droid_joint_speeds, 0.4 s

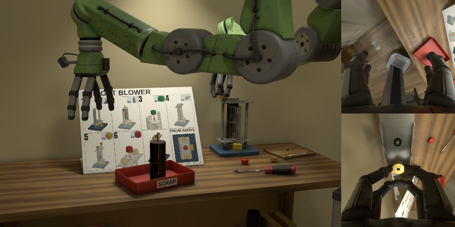R joints 22 29 33 52 129 148 -46, 603 -371 1080, 8 12 -99, -84 54 0, 19, tips 18 -17 147, 18 19 147, -18 6 142, -18 -4 142. L joints 11 -8 88 34 116 153 -139, 516 279 1113, 0 0 -100, 45 -89 0, 126, tips 18 74 147, 18 -74 147, -18 -74 147, -18 74 147. Torso joints 843. Base. Camera -372 916 1298, 68 -71 -18, -72 -69 0

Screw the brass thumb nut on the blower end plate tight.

[-0.05, 0.04, -0.37, 0.50, -0.09, -0.14, 2.16, 0.97, 0.000, 0.000, 0.000, 0.000, 0.000, 0.000, 0.000, 0.000, 0.000, 0.000, 0.000, 0.000, 0.00, 0.00, 0.00, 0.00, 0.00, 0.00, 0.00, 0.00, 0.000, 0.000, 0.000, 0.000, 0.000, 0.000, 0.000, 0.000, 0.000, 0.000, 0.000, 0.000, 0.000, 0.000, 0.000, 0.000]
